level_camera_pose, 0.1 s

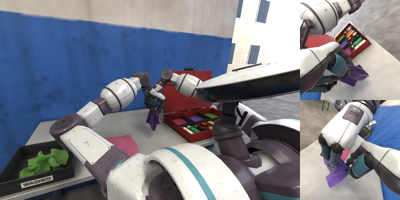R 19 335 967, -4 100 5, -91 -1 -41, 2, tips 25 41 153, 34 65 155, 6 63 155. L 52 336 894, -7 98 18, -91 1 -41, 5, tips 19 -42 154, 30 -67 155, 5 -67 156. Base. Camera 1361, 1 28 96, 100 -2 0
R505584492496600505409499459002t500500500i500500500m500500500 L513584474493598518409501459005t500500500i500500500m500500500 B500500500

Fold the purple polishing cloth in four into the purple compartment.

R505583492496600506409499459000t499527490i495482492m501491495 L513583474493598518409501459000t503481494i499510496m501507497
